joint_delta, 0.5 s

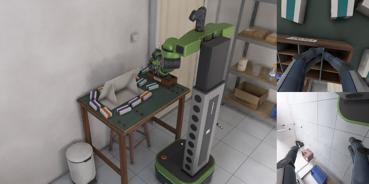R joints -17 -20 46 3 -106 2, -98 -267 542, -64 -17 -75, 73 18 -66, 126, tips 0 -75 146, 12 74 147, -12 74 147. L joints -39 45 52 -23 -72 -136, 624 -173 889, -11 0 -99, 99 5 -11, 0, tips 0 7 144, 12 -7 146, -12 -7 146. Torso joints 612. Base. Camera -975 1472 2168, 62 -56 -55, -67 -74 0

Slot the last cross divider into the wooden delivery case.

R499500500501500500500t500500500i500500500m500500500 L500499496499505502512t500509500i500490500m500492500
